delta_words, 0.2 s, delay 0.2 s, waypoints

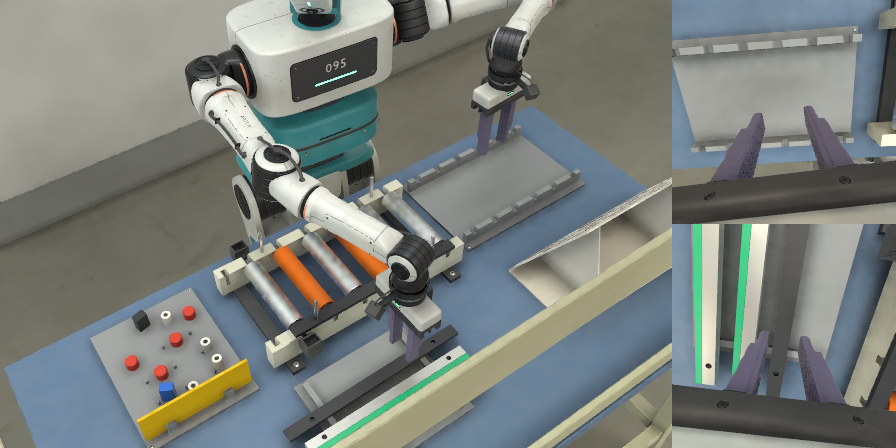R 101 1174 761, 0 100 0, -57 0 82, 38. L 326 1089 1239, 0 100 0, -79 0 -62, 52. Base. Camera 1248, -2 74 68, 100 2 0

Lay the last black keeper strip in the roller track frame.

R left 30 down 10 near 20 tipaway 0 L right 0 tipaway 0 B500500500
